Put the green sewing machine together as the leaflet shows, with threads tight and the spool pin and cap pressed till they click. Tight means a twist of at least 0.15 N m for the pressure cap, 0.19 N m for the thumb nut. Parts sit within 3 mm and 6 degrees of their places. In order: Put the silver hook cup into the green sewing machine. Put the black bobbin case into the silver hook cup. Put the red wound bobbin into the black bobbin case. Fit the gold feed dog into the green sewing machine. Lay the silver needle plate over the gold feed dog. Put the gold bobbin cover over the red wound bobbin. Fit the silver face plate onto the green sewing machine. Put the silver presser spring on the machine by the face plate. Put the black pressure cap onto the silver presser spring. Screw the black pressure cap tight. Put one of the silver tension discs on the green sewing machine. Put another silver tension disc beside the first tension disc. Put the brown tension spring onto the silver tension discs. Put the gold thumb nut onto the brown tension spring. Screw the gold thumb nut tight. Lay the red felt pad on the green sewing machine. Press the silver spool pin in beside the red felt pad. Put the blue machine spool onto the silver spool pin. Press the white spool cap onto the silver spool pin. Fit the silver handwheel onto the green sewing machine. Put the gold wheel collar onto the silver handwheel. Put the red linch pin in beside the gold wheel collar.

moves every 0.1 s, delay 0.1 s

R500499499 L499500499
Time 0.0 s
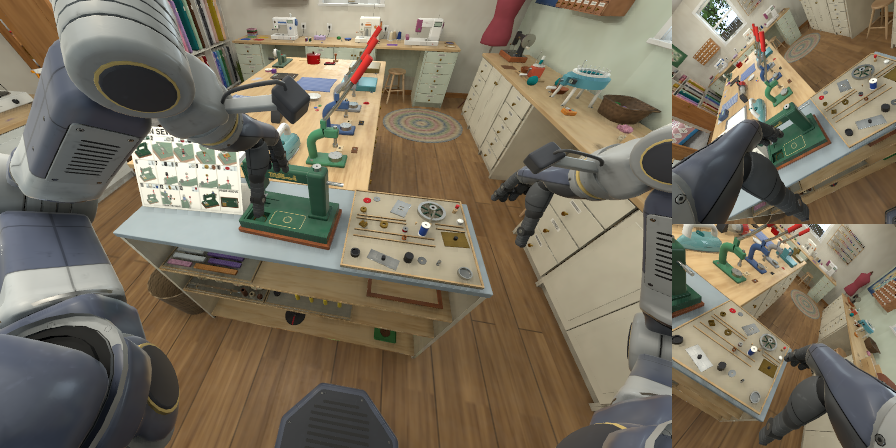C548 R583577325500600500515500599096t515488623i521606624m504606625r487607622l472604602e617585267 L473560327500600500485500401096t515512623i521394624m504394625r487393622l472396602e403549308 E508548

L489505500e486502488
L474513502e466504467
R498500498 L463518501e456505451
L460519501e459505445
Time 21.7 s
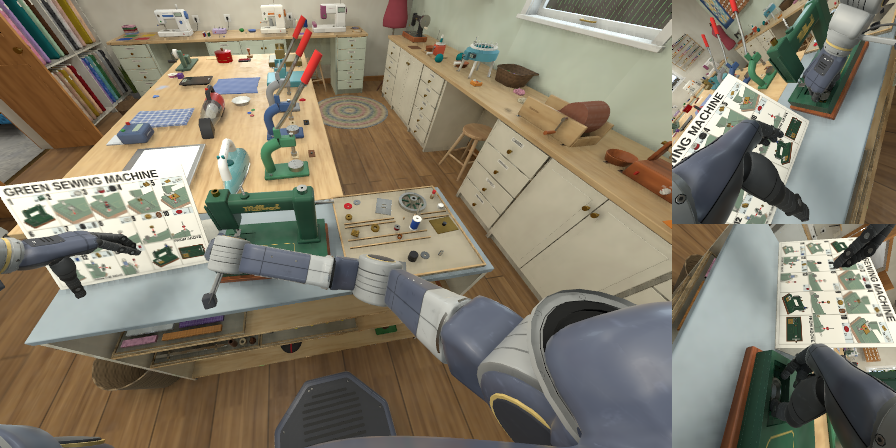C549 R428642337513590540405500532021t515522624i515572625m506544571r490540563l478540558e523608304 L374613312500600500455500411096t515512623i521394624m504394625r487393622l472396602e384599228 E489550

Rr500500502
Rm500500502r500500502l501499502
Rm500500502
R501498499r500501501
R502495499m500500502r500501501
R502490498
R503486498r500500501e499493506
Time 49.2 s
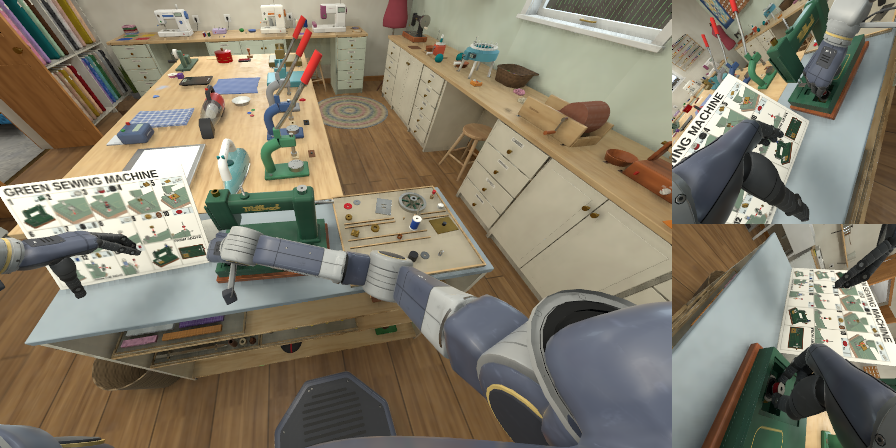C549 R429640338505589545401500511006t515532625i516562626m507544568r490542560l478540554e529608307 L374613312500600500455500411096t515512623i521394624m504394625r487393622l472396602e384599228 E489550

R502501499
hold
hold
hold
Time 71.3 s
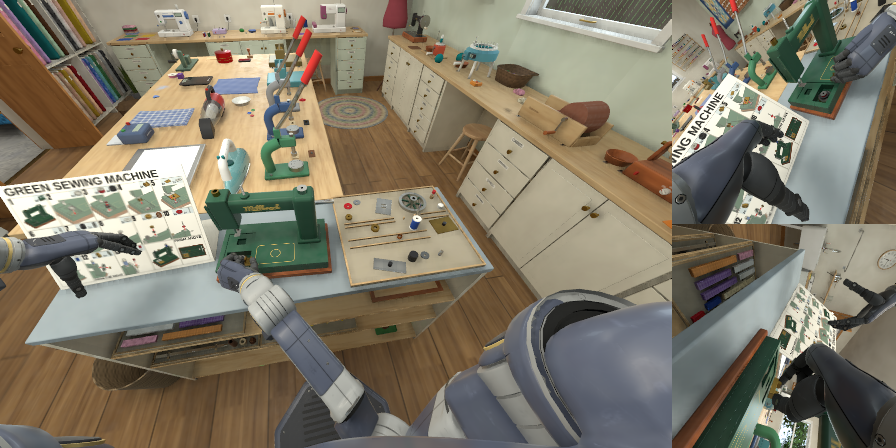C549 R437634332493546588400501491007t515531624i515560626m507545563r490543557l478541551e517625238 L374613313500600500455500411096t515512623i521394624m504394625r487393622l472396602e384599229 E489550

R481508530
R487507529e475487517
R494506525500499501500e480489513
R499504519e487492511
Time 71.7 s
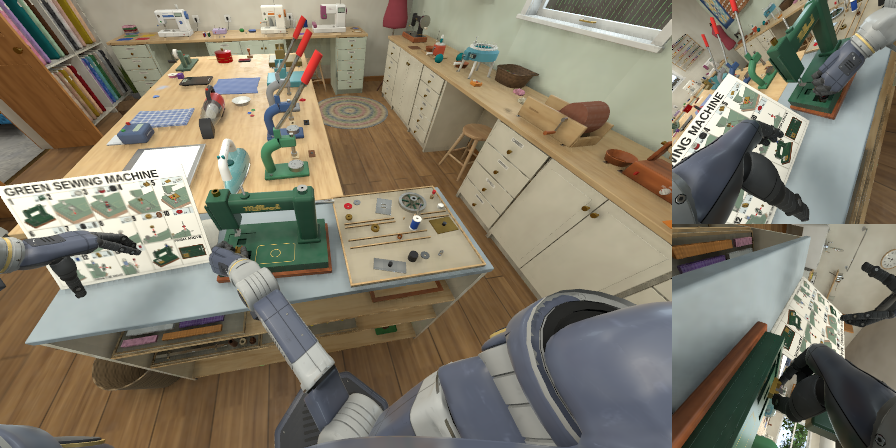C549 R429637343493546588400501491007t515531624i515560626m507545563r490543557l478541551e508620243 L374613313500600500455500411096t515512623i521394624m504394625r487393622l472396602e384599229 E489550

R501502512t501508498i501493498r500500499e492494507
R500499506t501505499i501496499m500500501
Rt501504499i501497499m500499502r500499501l501500501
Rm500499503r500499503l501499502
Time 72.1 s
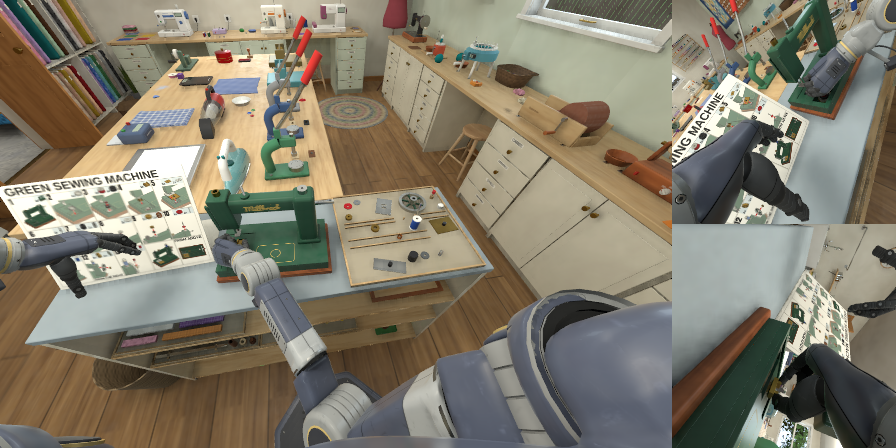C549 R428639350492546588400500491008t515530624i516561626m507545563r490543556l478541551e503617247 L374613313500600500455500411096t515512623i521394624m504394625r487393622l472396602e384599229 E489550

Ri500496499m500499503
Rt500504499m500500503l500499502
hold
hold
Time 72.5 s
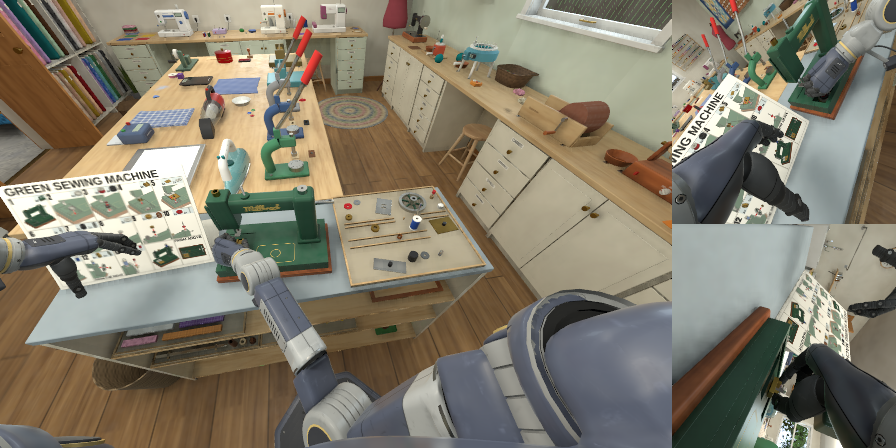C549 R428639349492546588400500491007t515530624i515562626m507544566r490542559l479540553e503618247 L374613313500600500455500411096t515512623i521394624m504394625r487393622l472396602e384599229 E489550

R502500501501499501500
R502500502502498502500e503504504
R503500503502498502500e503503504
R502498503502498502500e504503505
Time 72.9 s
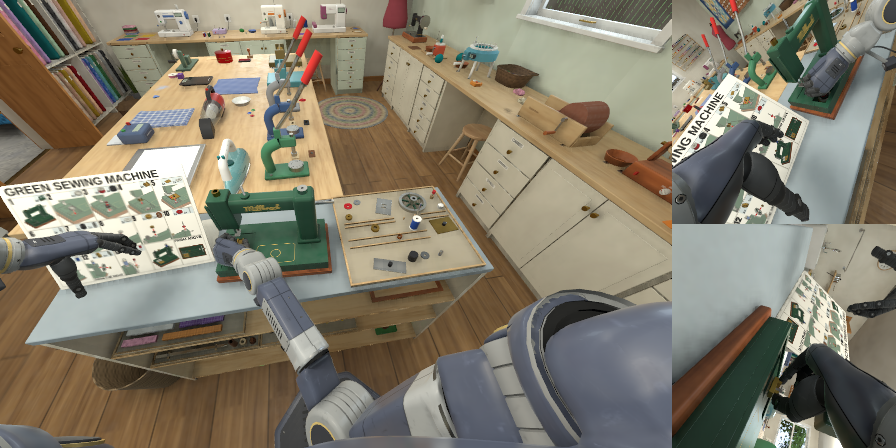C549 R428639350489545589401499489007t515530624i515562626m507544567r490542559l478540554e505619248 L374613313500600500455500411096t515512623i521394624m504394625r487393622l472396602e384599229 E489550

Re503502504
R501500499501499501500t500505499i501494499r500500501
hold
hold
